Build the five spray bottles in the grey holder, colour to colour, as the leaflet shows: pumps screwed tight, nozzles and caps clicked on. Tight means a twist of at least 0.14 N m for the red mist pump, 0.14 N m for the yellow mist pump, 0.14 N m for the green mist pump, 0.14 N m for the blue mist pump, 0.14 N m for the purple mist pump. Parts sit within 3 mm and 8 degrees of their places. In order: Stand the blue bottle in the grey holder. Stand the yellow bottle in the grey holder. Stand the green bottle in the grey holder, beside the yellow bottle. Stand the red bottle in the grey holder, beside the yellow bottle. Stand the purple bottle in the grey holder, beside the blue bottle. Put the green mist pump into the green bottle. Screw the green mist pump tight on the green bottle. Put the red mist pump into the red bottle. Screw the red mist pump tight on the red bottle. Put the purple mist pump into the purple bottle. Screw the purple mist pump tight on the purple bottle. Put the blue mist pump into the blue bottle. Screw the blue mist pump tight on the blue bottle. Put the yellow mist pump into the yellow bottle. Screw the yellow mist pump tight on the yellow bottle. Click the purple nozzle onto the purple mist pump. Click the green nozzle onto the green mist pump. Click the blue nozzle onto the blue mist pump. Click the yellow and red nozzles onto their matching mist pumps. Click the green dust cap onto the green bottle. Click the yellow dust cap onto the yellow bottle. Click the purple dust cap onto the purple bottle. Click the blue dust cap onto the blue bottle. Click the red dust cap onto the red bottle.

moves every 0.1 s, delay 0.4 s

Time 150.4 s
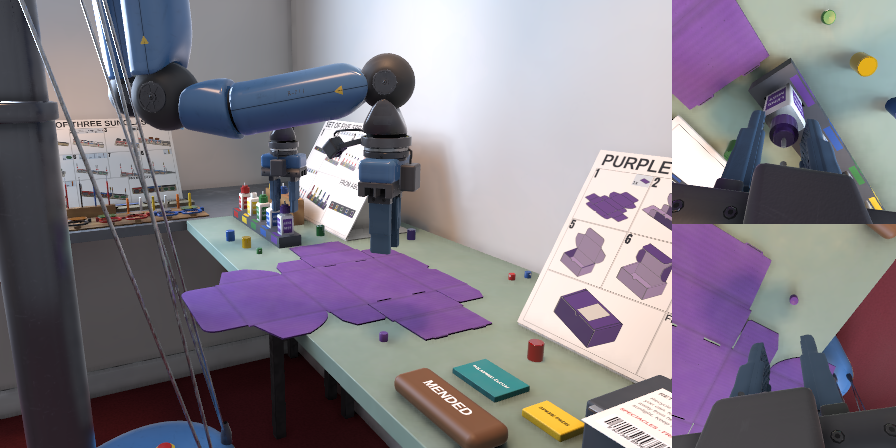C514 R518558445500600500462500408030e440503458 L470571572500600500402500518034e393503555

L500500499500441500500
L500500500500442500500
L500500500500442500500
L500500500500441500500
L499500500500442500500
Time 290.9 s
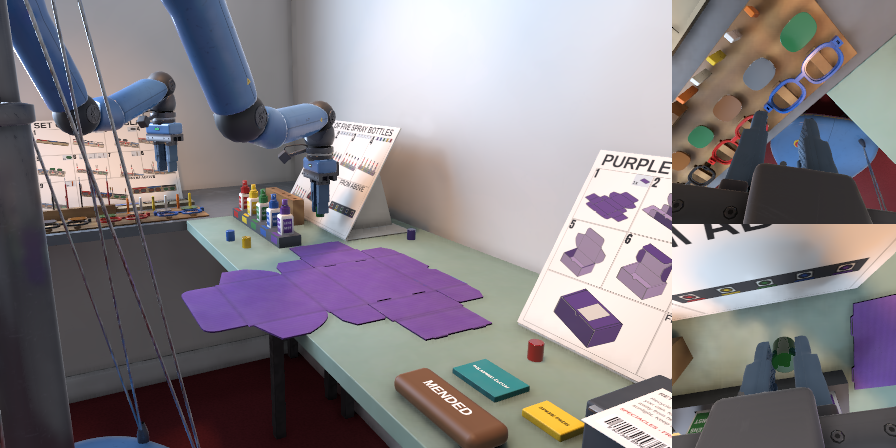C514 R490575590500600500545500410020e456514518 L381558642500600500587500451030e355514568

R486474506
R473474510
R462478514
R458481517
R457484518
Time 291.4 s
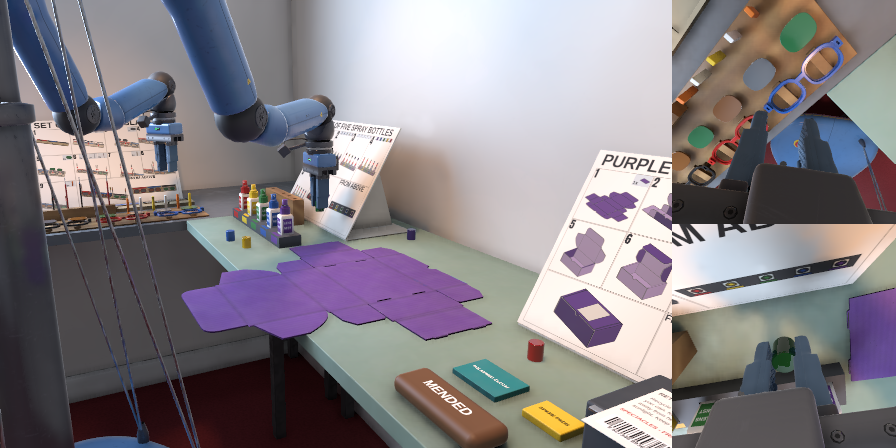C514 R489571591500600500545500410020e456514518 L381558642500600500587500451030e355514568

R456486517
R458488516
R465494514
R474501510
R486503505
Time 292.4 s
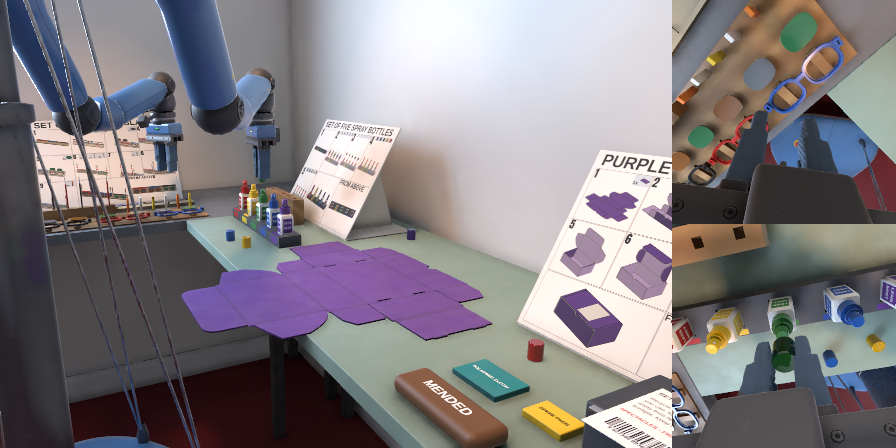C514 R453557605500600500544500410020e443511527 L381558642500600500587500451030e355514568

R500520501
R501517500
R501513499
R500509499
hold
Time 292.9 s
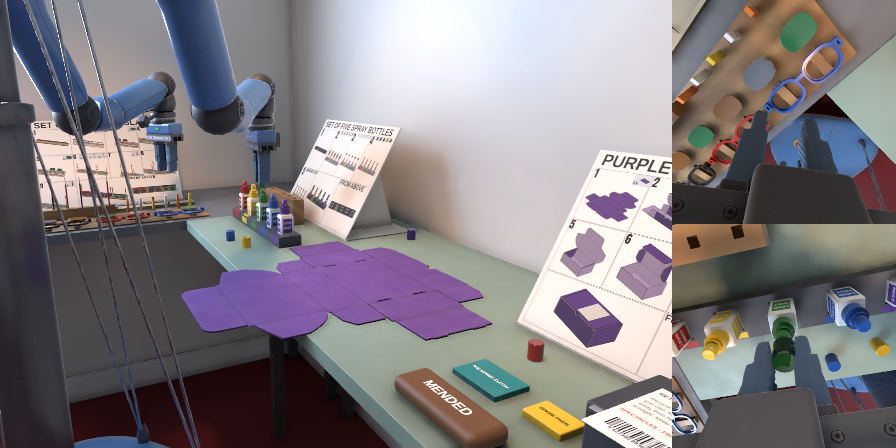C514 R453561605500600500544500410020e443511527 L381558642500600500587500451030e355514568

hold
R500500500
R500498500
R500494500
R500492499
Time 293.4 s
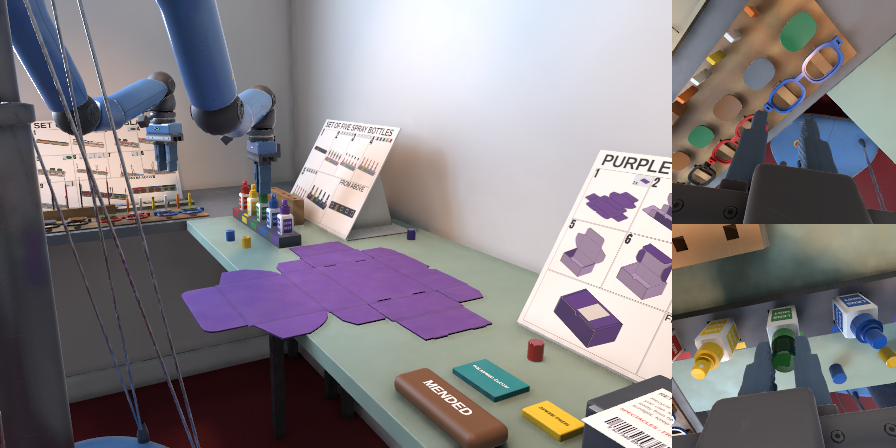C514 R453567605500600500544500410020e443511526 L381558642500600500587500451030e355514568

hold
R500498499
hold
hold
R500504500
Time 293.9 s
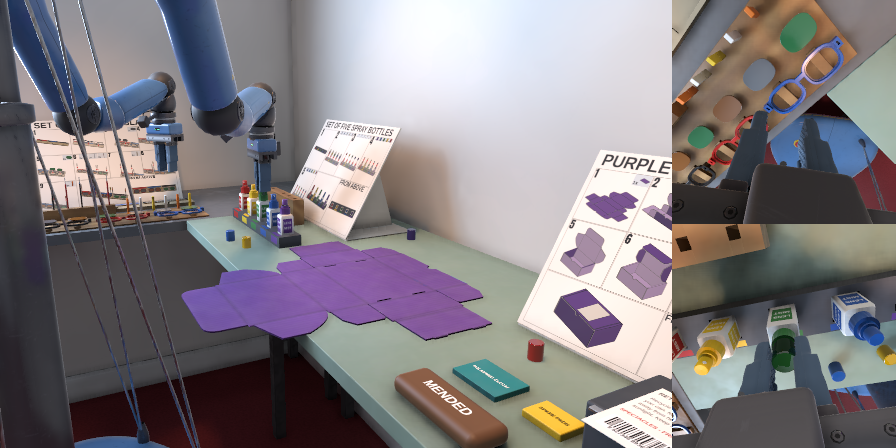C514 R453565605500600500545500410020e443511526 L381558643500600500587500451030e355514568

R500507500500500500518
hold
R500501500
hold
hold
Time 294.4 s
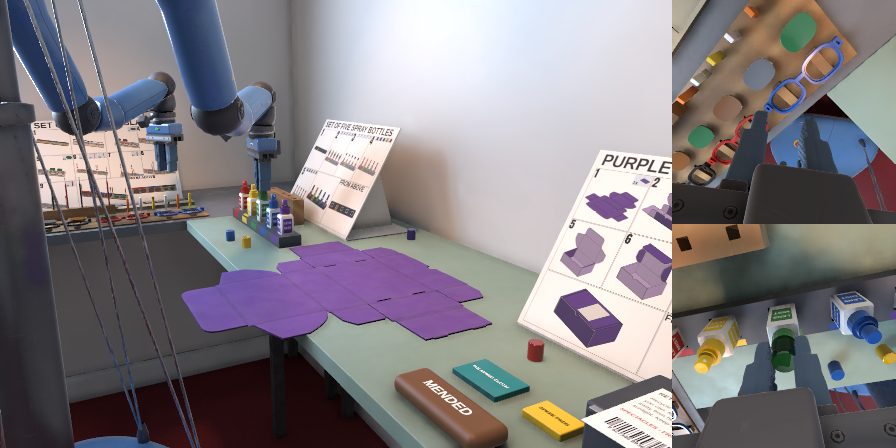C514 R453566605500600500544500410020e443511526 L381558643500600500587500451030e355514568

hold
R500497499 L501500498501500500508
R505486497 L510502488501501500500
R512476494 L521504476500503500500
R526480487 L528506467500505500500
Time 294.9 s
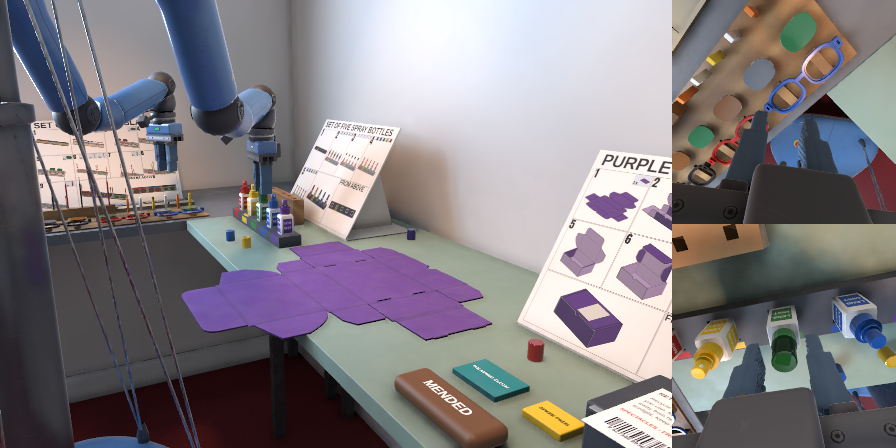C514 R453567605500600500544500410038e443511526 L381558642500600500587500451030e355514568

R539489480 L531507463500506500500
R545495477 L532507462500506500500
R546498477 L532507463500507500500
R545499478 L532508463499508500500
R543499479 L532508463499508500500
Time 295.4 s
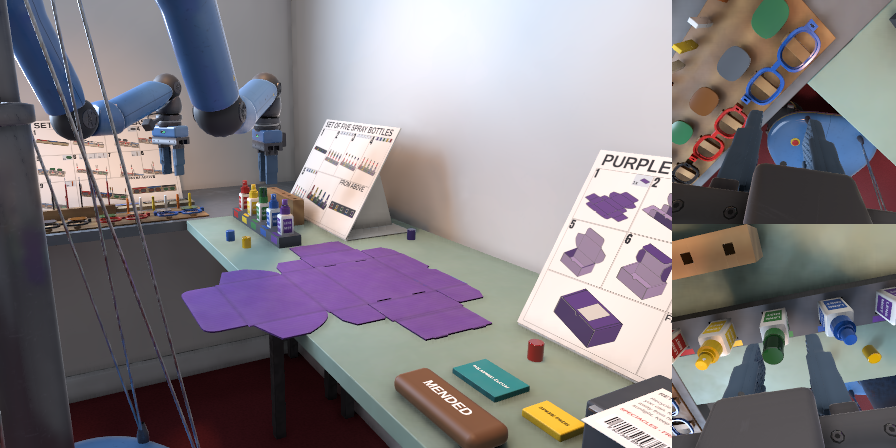C514 R459559602500600500545500410038e445512524 L389560633500600501585500447038e357517562

R539499480 L532508463500508499500
R532499484 L532507462500509499500
R518499491 L531507462499509500500
L532507463499509500500
L532508463500509499500
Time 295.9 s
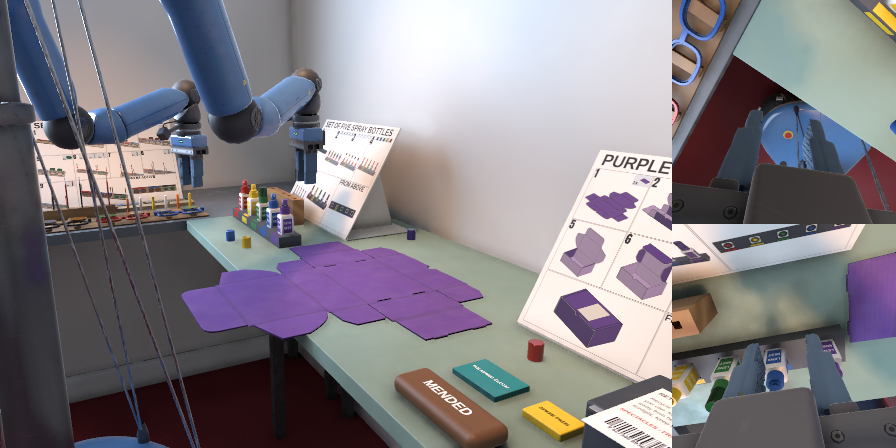C514 R484558590499600500545501410038e454514517 L407564612499600500577501436038e359520550

L532508463500508499500
L531507463499507500500
L532507463499507500500
L533507463500507499500
L531508464500506499500
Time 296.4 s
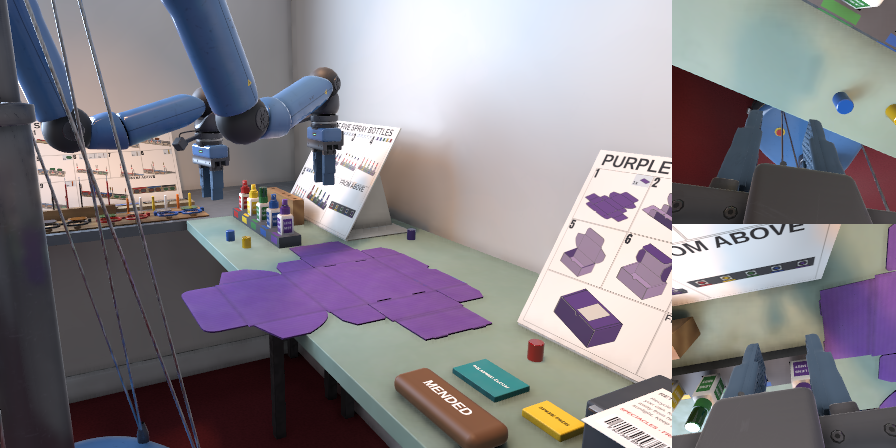C514 R493558585500600500545500410038e457514516 L425568591500600501564501424038e361521543

L526511469499505500500
L520512477499503500500
R500500500 L511507488500502499500
L503502497
hold
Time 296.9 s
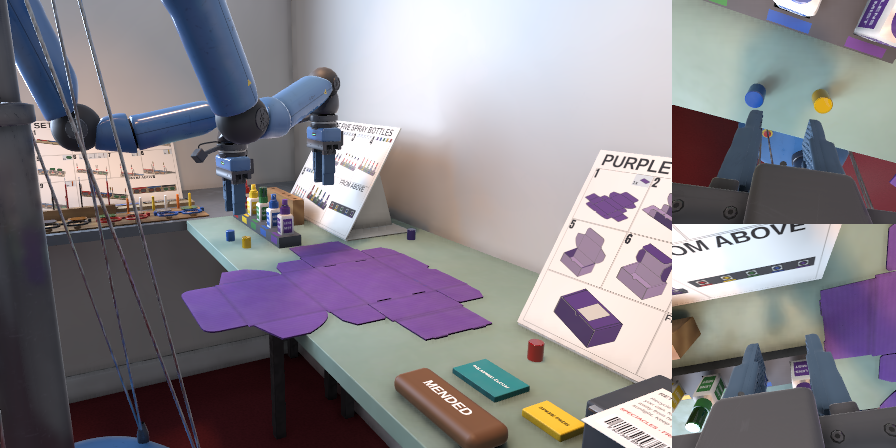C514 R493558585500600500544500410038e457514516 L442573570500600501554501416038e368520540

hold
L500513500
L500527499
L500528499
L500522500
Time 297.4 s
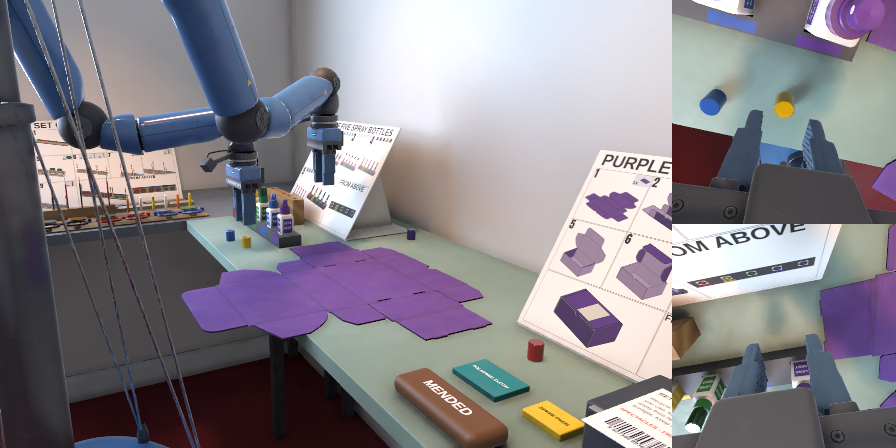C514 R493558585500600500544500410038e457514516 L448576564500600501551500414038e372519539

L499512500
hold
L500500500
L500500500500500500462
hold
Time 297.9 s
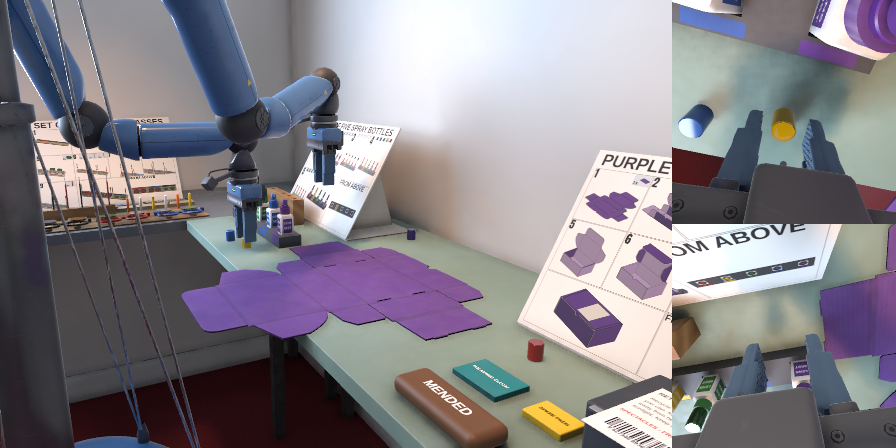C514 R493558585500600500544500410038e457514516 L448588564500600500551500414038e372518539

hold
hold
hold
hold
L500497500
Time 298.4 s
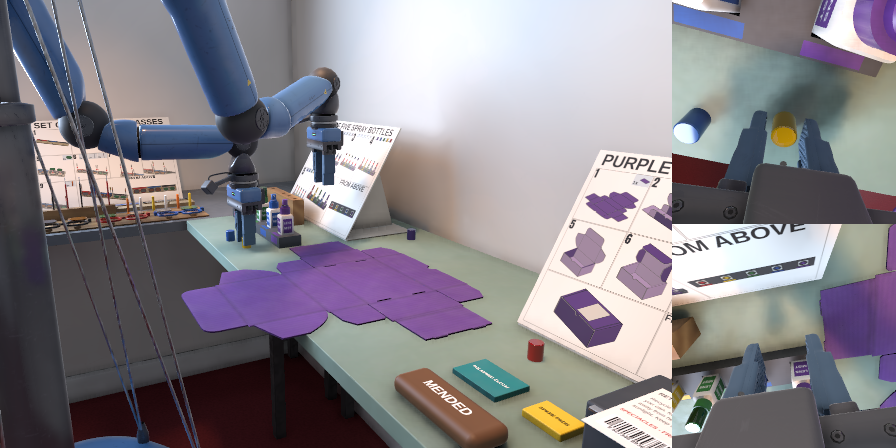C514 R493558585500600500544500410038e457514516 L448589564500600500551500414024e372518539

L500485500
L500472500
L500467499
L500469499
L500481500
hold
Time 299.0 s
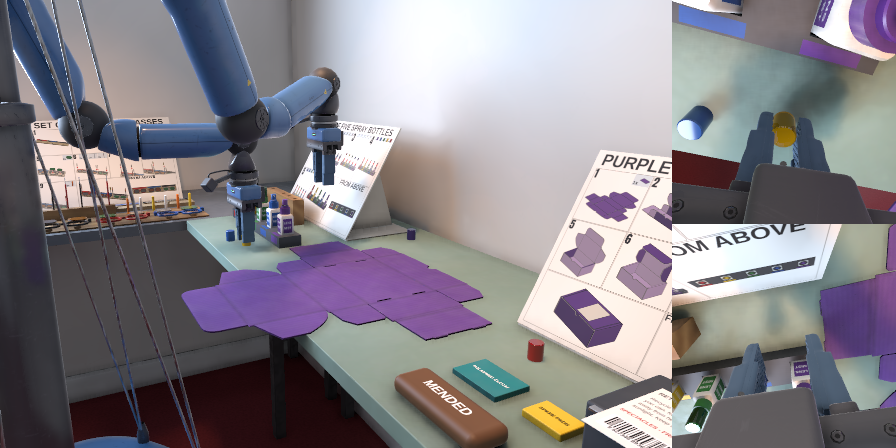C514 R493558585500600500544500410038e457514516 L448586564500600500551500414020e372519539

hold
L500500500
R502500498 L500499502
R515500490 L499494516
R529499482 L498489531
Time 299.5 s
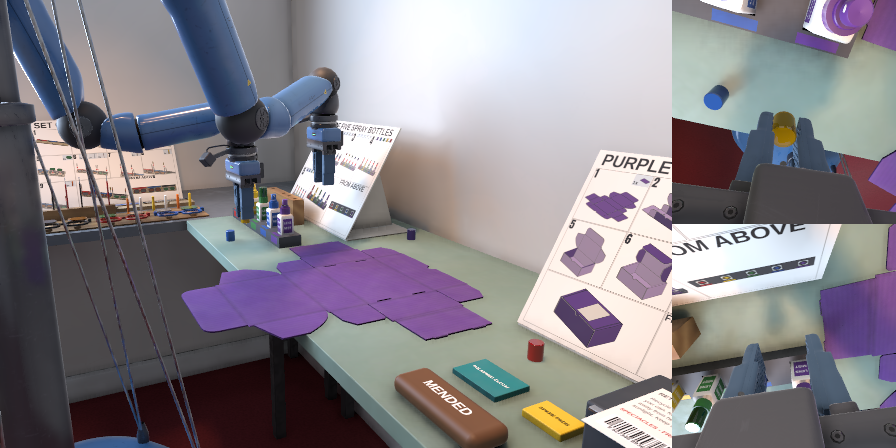C514 R493558585500600500544500410038e457514516 L448574564500600500551500414020e372519539

R534500480 L497486541
R532500481 L497484547
R519500489 L497483549
L496483549
L496483549
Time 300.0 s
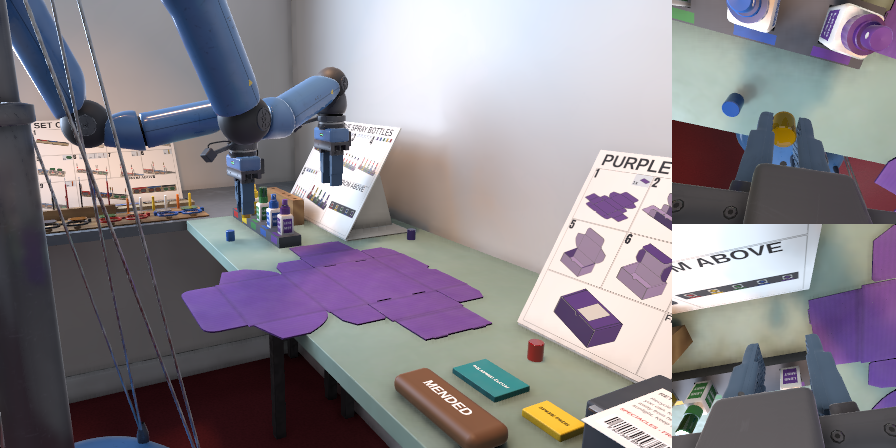C514 R499558581500600500544500410038e459515514 L447571571500600500551500414020e373518541

R499499500 L496482548
L497483548
L497485547
L498493540
L498500530
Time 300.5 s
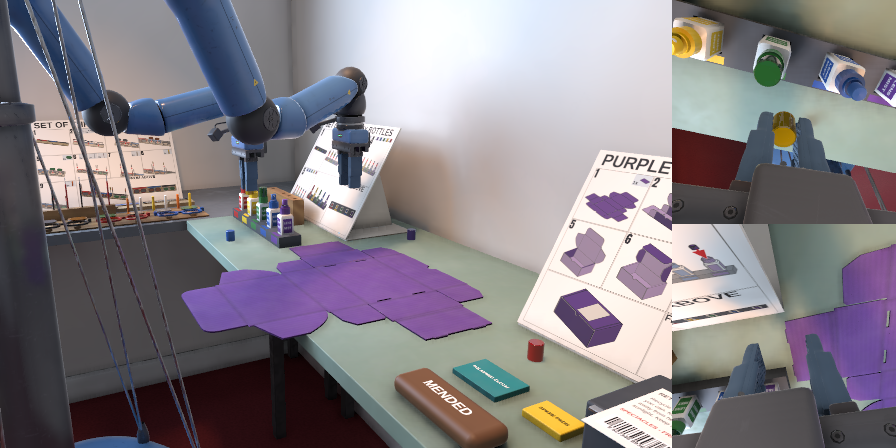C514 R508558576500600500545500410038e462514513 L446562598500600500551500414020e379512554

L498502516
hold
hold
L500499499
hold
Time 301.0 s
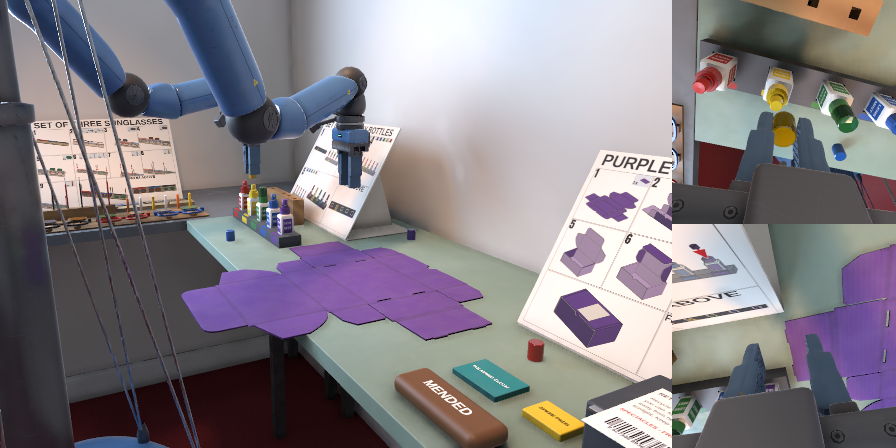C514 R508558576500600500544500410038e462514513 L444557621500600500551500414020e385504568

hold
L500510500
L500519499
L501520499
L501517500
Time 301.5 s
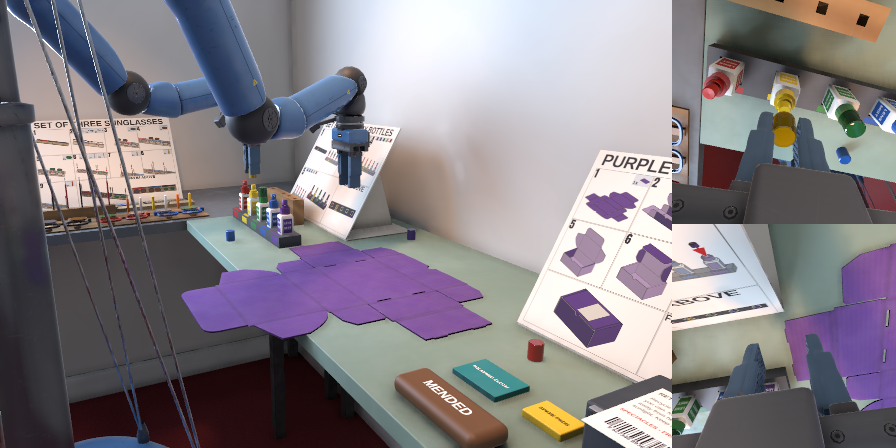C514 R508558576500600500544500410038e462514513 L444557622500600500551500414020e385503568

L500512500
L499508500
L500505500
hold
L499501500
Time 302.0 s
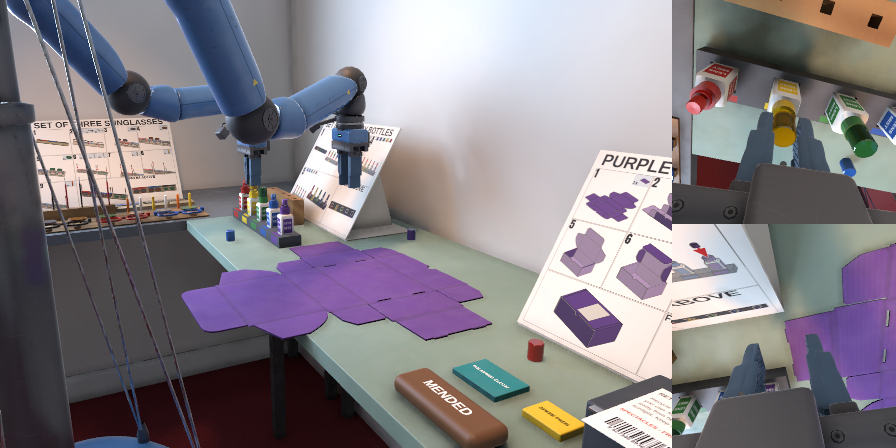C514 R508558576500600500544500410038e462514513 L444565622500600500551500414020e385503568

L499498500
L500495500
L500493500
L500494499
hold
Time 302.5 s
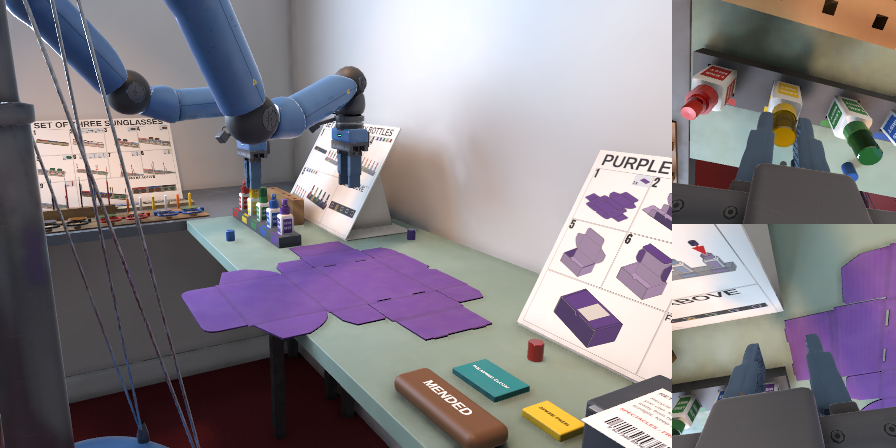C514 R508558576500600500544500410038e462514513 L444567622500600501551500414020e385503568

hold
hold
L500504500
L500507500500500500518
L500504500
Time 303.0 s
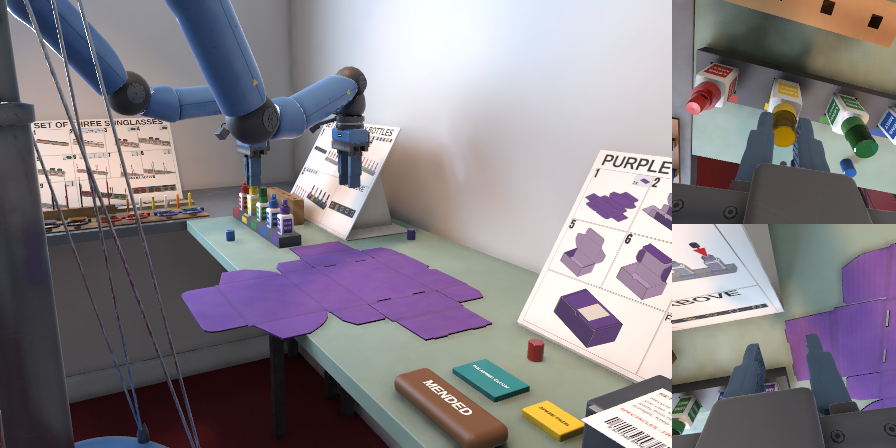C514 R508558576500600500544500410038e462514513 L444565622500600500551500414020e385503568

hold
hold
R502501498500499499500 L500499500
R515506493502491496500 L500491500
R530511488505481493500 L500482500
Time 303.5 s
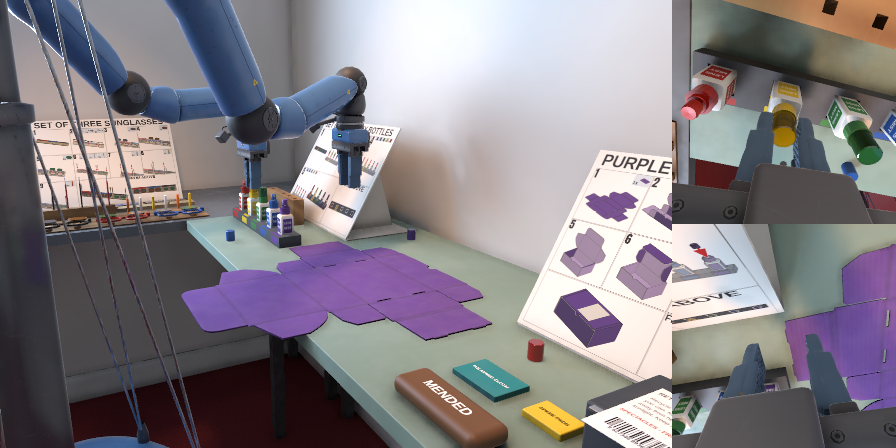C514 R508558576500600500544500410038e462514513 L444567622500600500551500414027e385503568

R537514488508473490500 L500480499
R537514491510468489500 L500482499
R536513497511466491500 L500489500
R535514503511465493500
R536515511510463495500
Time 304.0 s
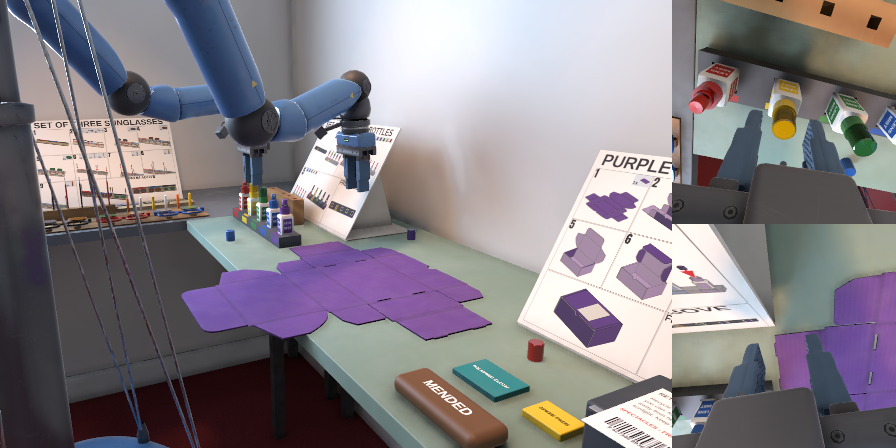C514 R515560573505600504557500418038e462515510 L444563622500600500551500414038e385503568

R536516517507463497500
R531518517503469499500 L500500500
R524518514501477499500
R513511508501487499500
R504502503
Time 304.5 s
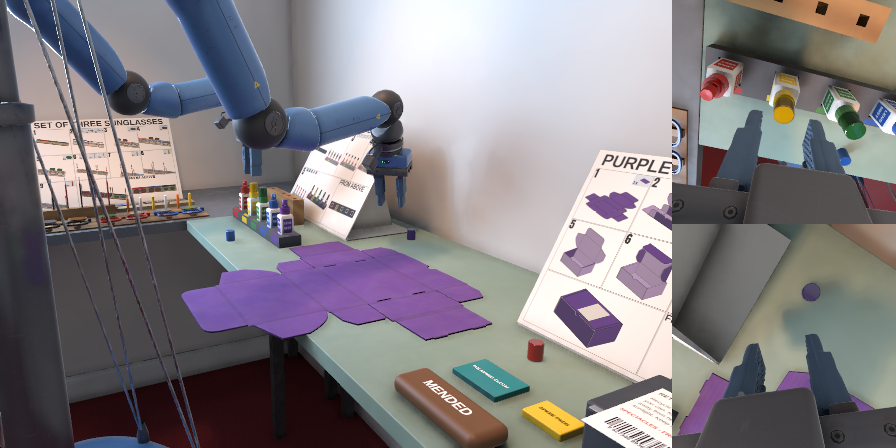C514 R535569573508595529596501471038e469515505 L444558622500600500551500414038e385503568

R500499500500500500500
hold
hold
hold
hold
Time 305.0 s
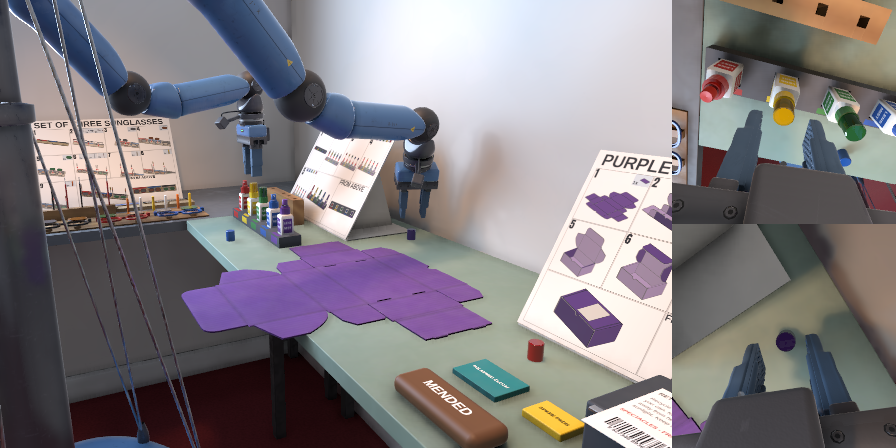C514 R546576579498594533600500507038e484504513 L444558622500600500551500414038e385503568

hold
L500499500
hold
hold
L500500500
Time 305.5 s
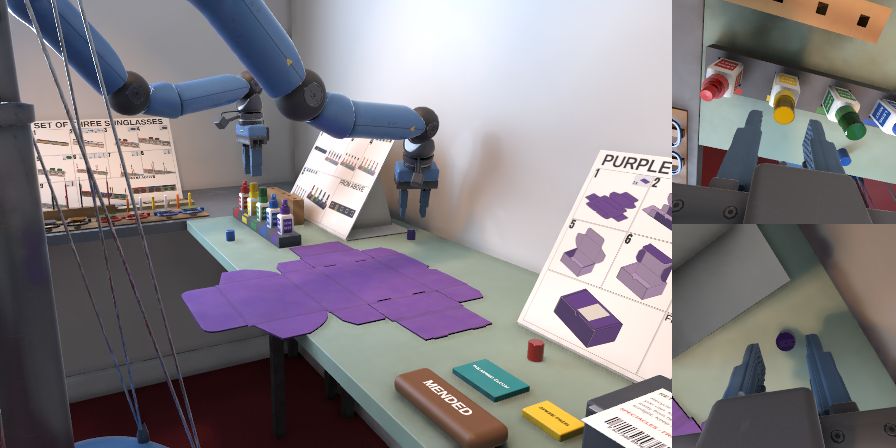C514 R546576579498594533600500506038e484504513 L444558622500600500551500414038e385503568

hold
R500506500502500500500
R500518501507500500500
R500526501508500501500
R500526501505500501500
R500519501
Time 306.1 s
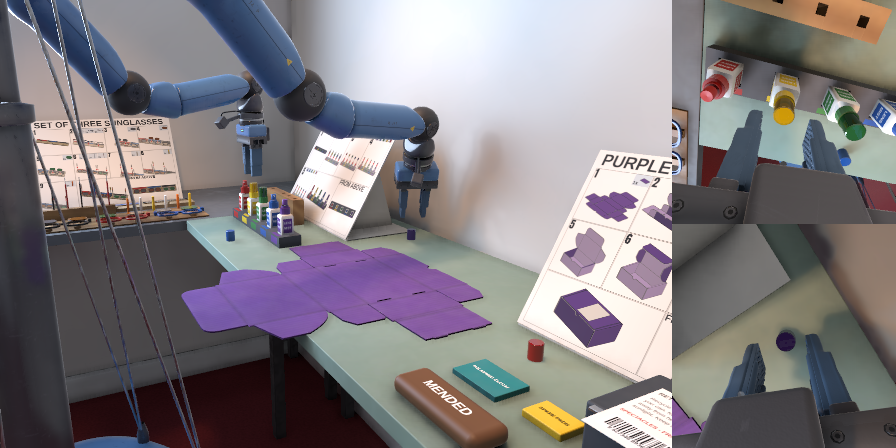C514 R546576579498594534600500506038e484504513 L444558622500600500551500414038e385503568

R500509500
hold
hold
R499499499500500500462
hold
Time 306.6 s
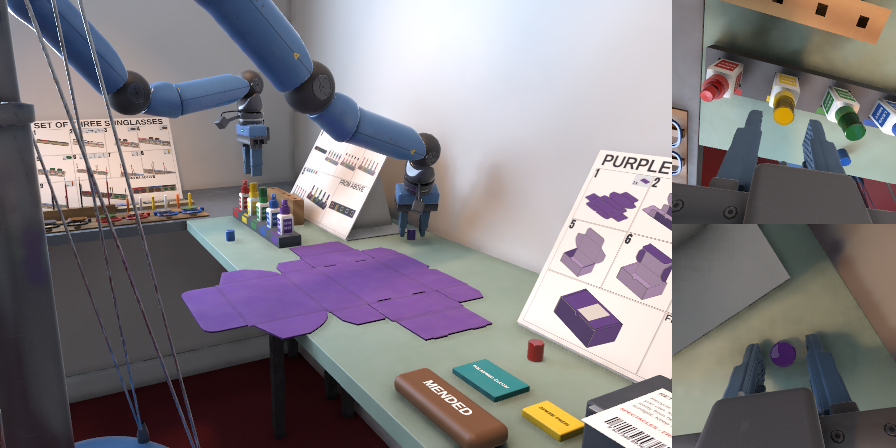C514 R546588580497591542600500507038e488500514 L445558622500600500551500414038e385503568

hold
hold
hold
hold
R500493500
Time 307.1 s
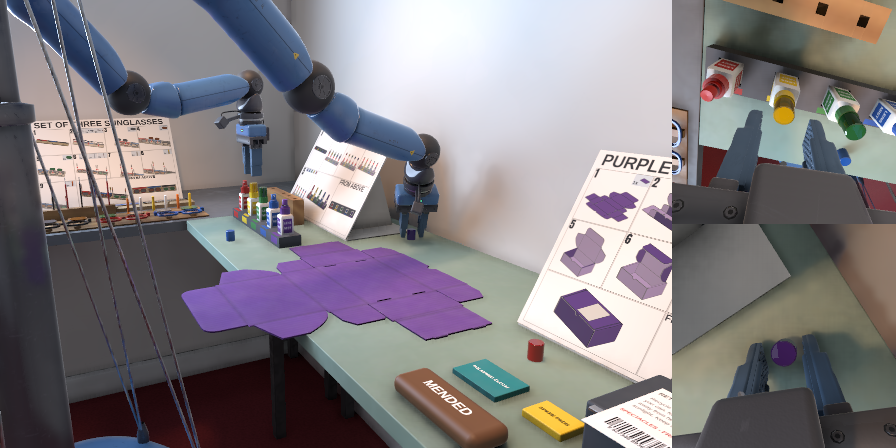C514 R546588580497591542600500506025e488500514 L444558622500600500551500414038e385503568

R500479500
R499469500
R499466500
R499473500
R500487499500500500500
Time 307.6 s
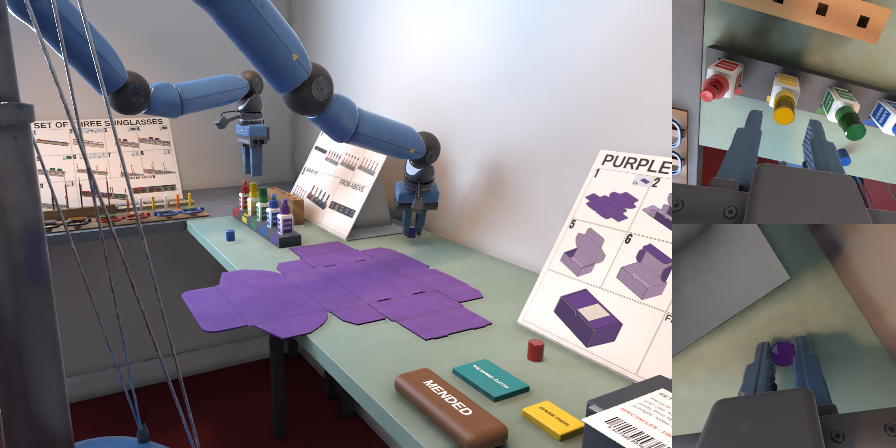C514 R546586580497591542600500506020e487501514 L444558622500600500551500414038e385503568

hold
hold
hold
R485496495500502500500
R469491489500505500500
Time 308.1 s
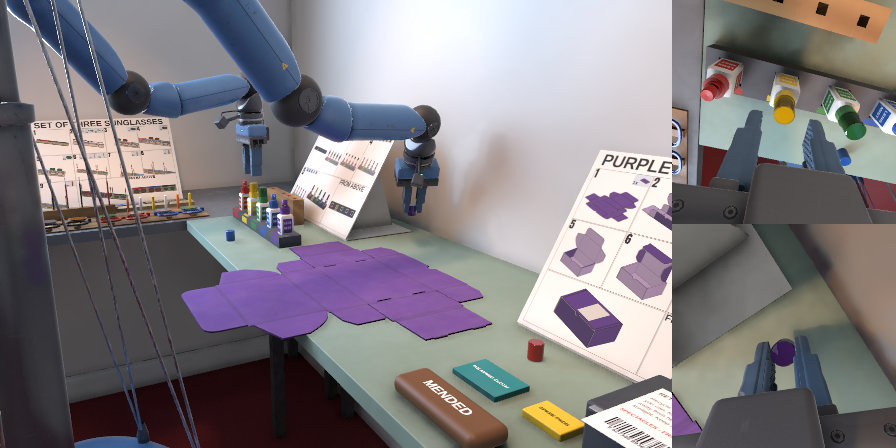C514 R546573579498591542600500506020e483506510 L444558622500600500551500414038e385503568

R459489485500508500500
R455488484500509500500
R454488484500511500500
R454489485500512501500
R454489488500513501500
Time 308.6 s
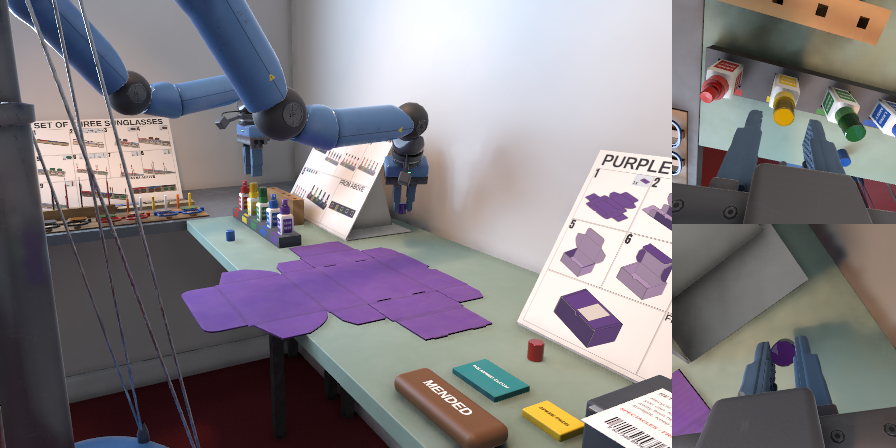C514 R537571576500591542600500501020e475512506 L445558622500600500551500414038e385503568

R453488491500514501500
R452488495500514500500
R451488499500514500500
R452488502500513500500
R453488505500512501500
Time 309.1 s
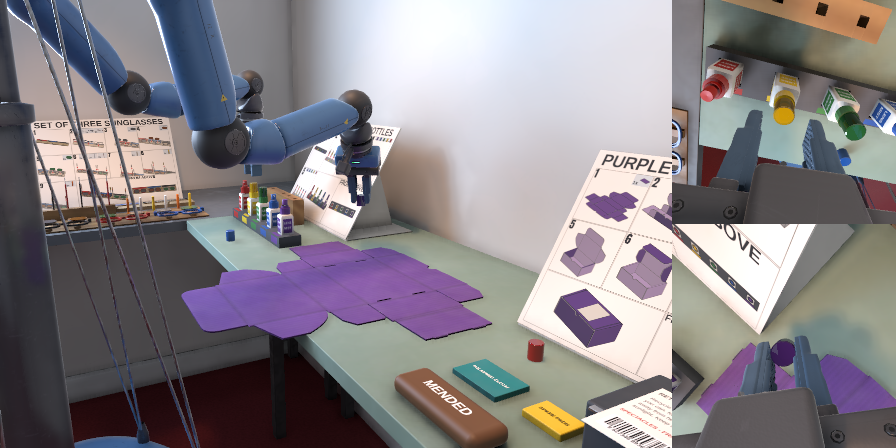C514 R512564569509591541598500478020e451522492 L444558622500600500551500414038e385503568

R453489506500511501500
R454490507500510500500
R461497506500508500500
R471504504501505501500
R485505502
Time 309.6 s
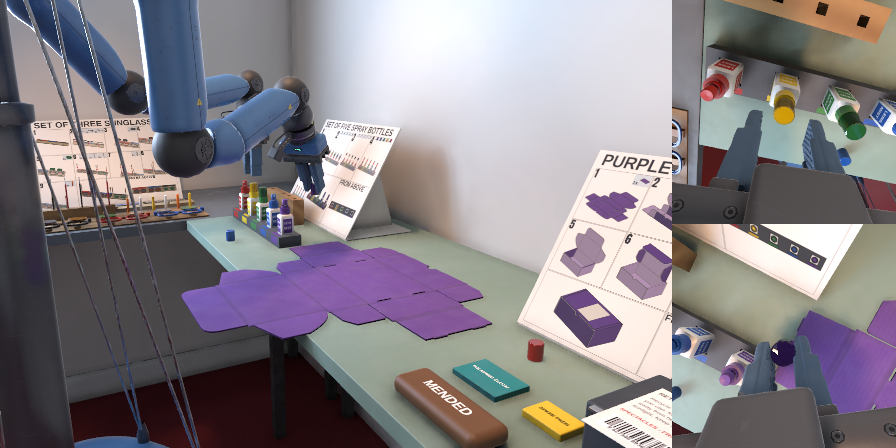C514 R486557569520591537589499454020e438524480 L444558622500600500551500414038e385503568

R496501501500501501500
hold
R500500500
R500502500
R500510499
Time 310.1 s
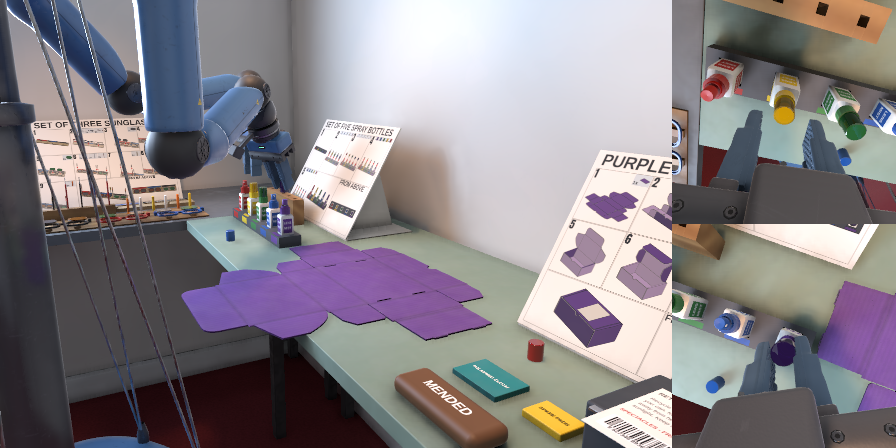C514 R470557572523591535583500445020e437524476 L444558622500600500551500414038e385503568

R500517498
R500519499
R500517500
R500514500
R500509500
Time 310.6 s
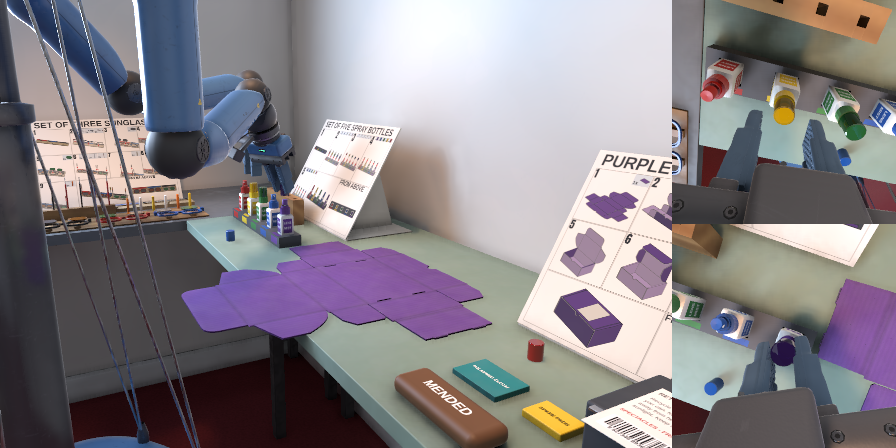C514 R470560571523591534583500444020e437524476 L444558622500600500551500414038e385503568

R500505499
hold
R500502500
R500500500
R501496500
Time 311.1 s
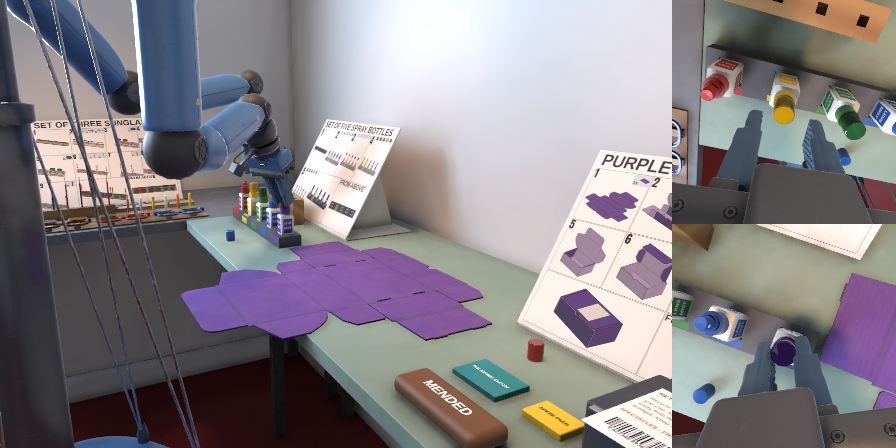C514 R470566571523591535583500444020e436524475 L444558622500600500551500414038e385503568

R500494500
R500495500
hold
hold
R500499500
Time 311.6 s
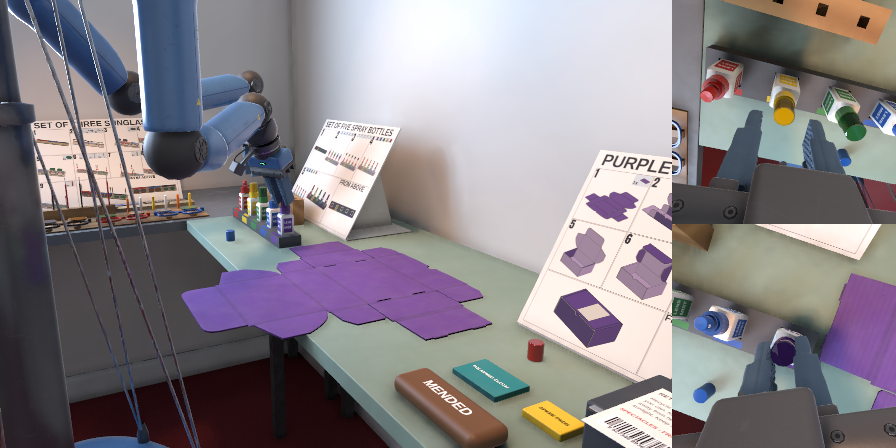C514 R470565571523591535583500444020e436524475 L444558622500600500551500414038e385503568

R500500500
R500503500
R500506499500500499518 L500500500
R500505499
hold
R500501500500500500500
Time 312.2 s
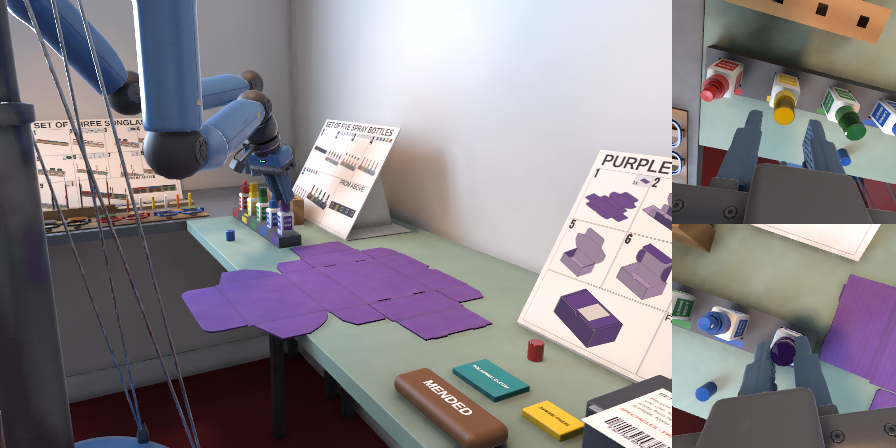C514 R470565571523591535583500444020e436524475 L444558622500600500551500414038e385503568

hold
hold
R499497500
R495488501498500501500
R488480502495500503500
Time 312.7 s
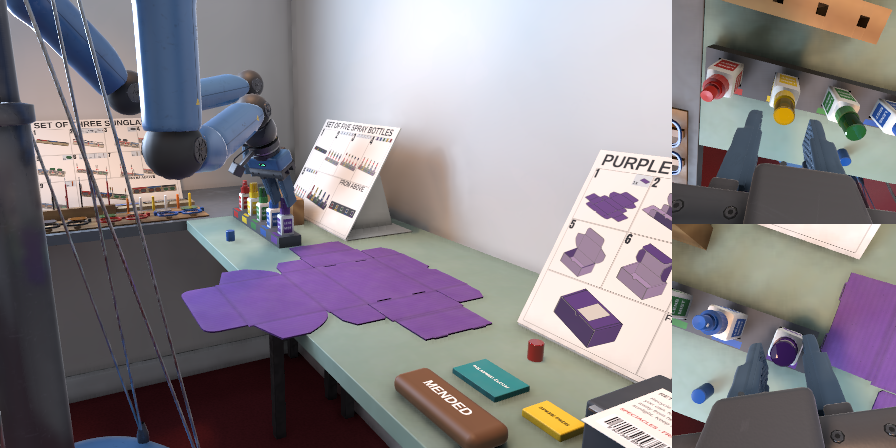C514 R470567571523591535583500444038e436524474 L444558622500600500551500414038e385503568

R474488505489500507500
R461502508484500511500
R455510509482500513500
R455513509482500512500
R456517509486500509500
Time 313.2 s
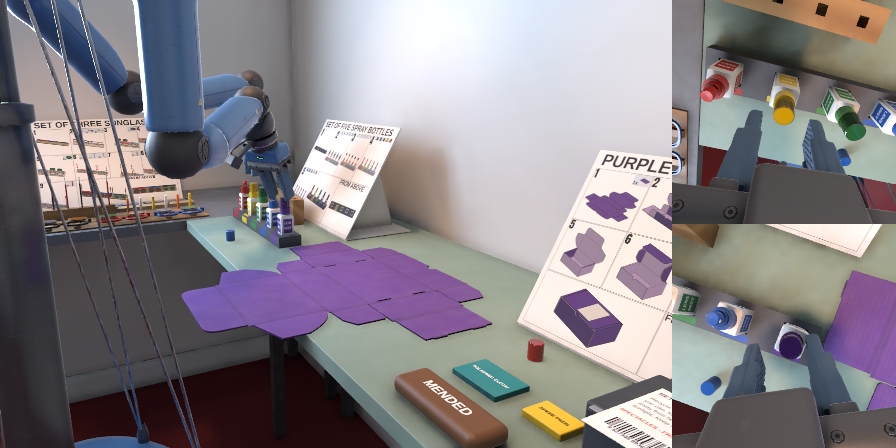C514 R468562572521592532583500444038e437524477 L444558622500600500551500414038e385503568

R460521509492500505500
R470524507497500503500
R483524504
R492515502
hold
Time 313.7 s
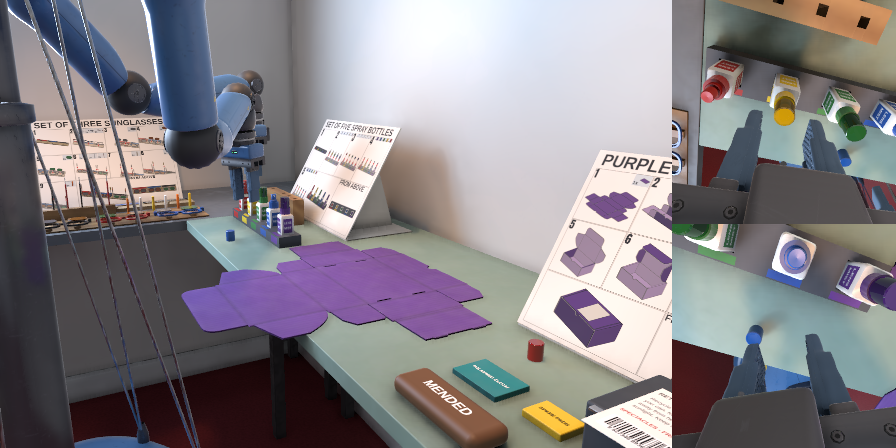C514 R445567577503600503583499444038e439523497 L444558623500600500551500414038e385503568

hold
R500500499
R500503499
R500514499
R500525499
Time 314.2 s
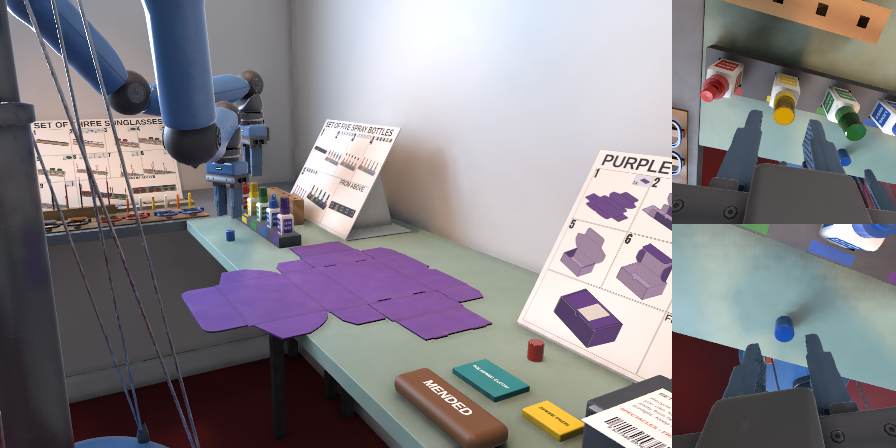C514 R436576579500600500583500444038e437522500 L444558622500600500551500414038e385503568

R500527499
R500523500
R500513500
hold
hold
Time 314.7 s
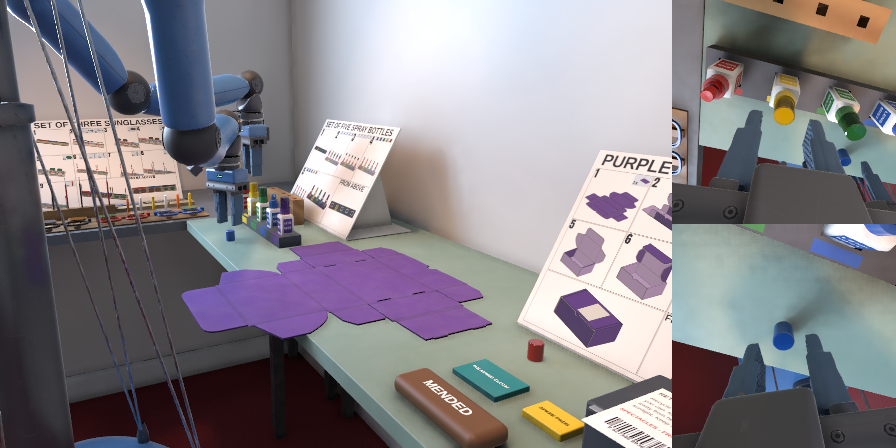C514 R436582579500600500583500444038e437522499 L444558622500600500551500414038e385503568

R500500500500500500462
R500500500
hold
hold
hold
hold
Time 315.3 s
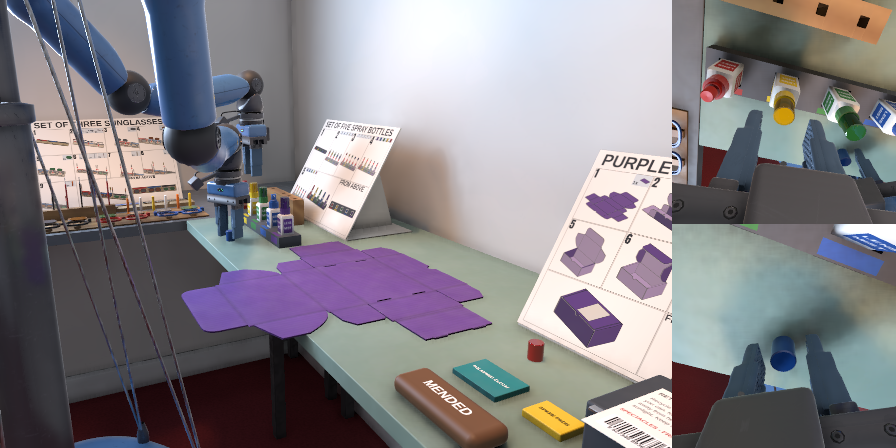C514 R436589579500600500583500444038e437522499 L444558622500600500551500414038e385503568

R500497500
R500485500
R500472500
R500466500
R500469500
R500481500
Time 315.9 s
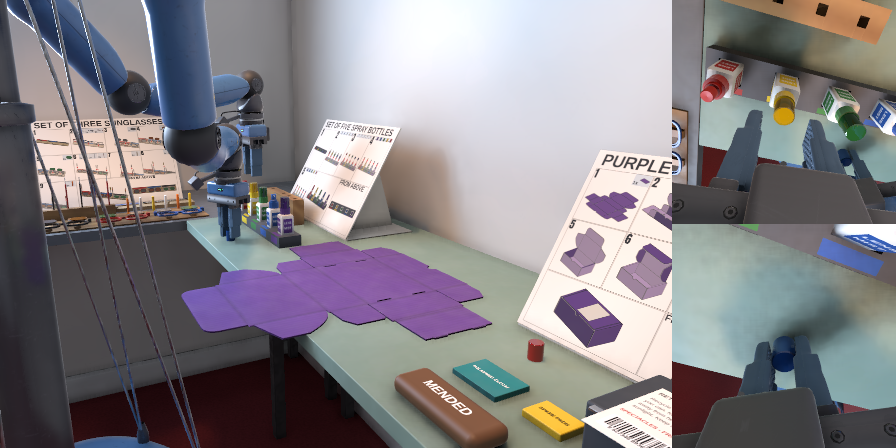C514 R436588579500600500583500444020e437522499 L444558622500600500551500414038e385503568

hold
hold
hold
R506487502 L481499502
R514475505 L461499504
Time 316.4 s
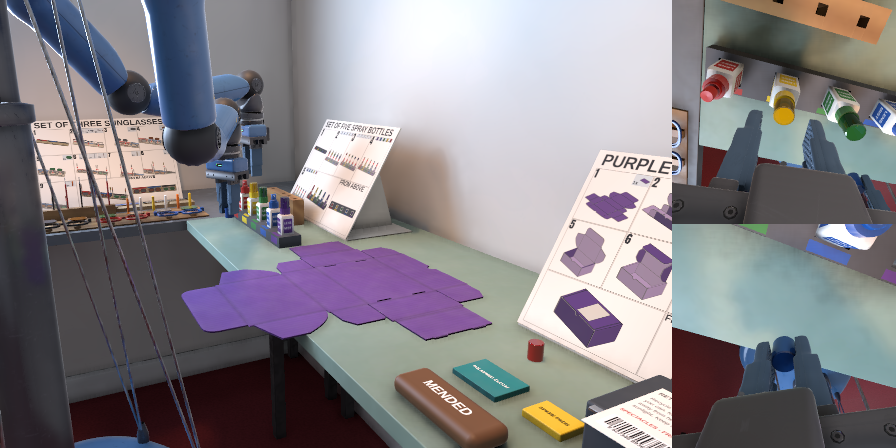C514 R436574579500600500583500444020e437522499 L444558622500600500551500414038e385503568

R524472509 L449500505
R532474513 L446501506499500500500
R538476515 L450501505
R539480514 L459500504
R533488512 L477500503
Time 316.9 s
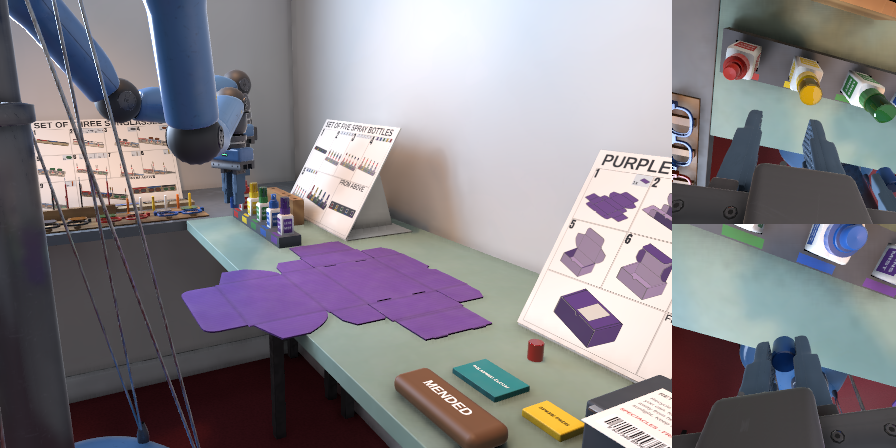C514 R440567580500600500583500444020e438522501 L433558624500600501551500414038e380507567

R525497509 L493500501
R513501504
hold
hold
hold
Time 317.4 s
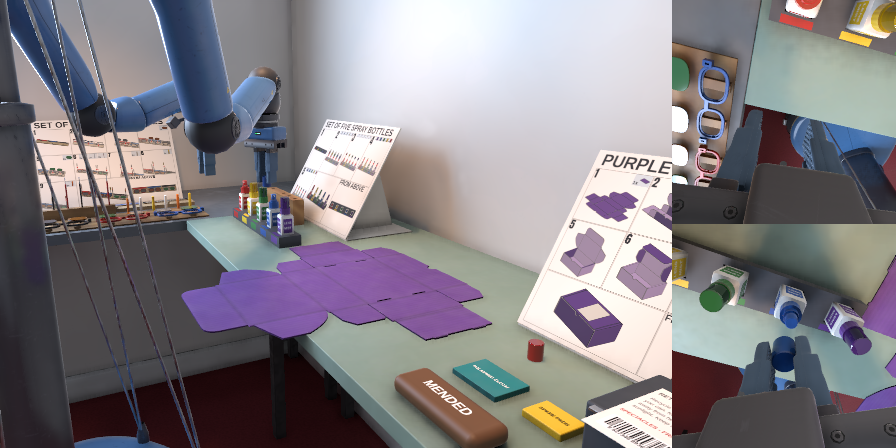C514 R459557588500600500583500444020e444518511 L413558626501600500551499414038e366514563

hold
hold
R501509500
R501518500
R501520500
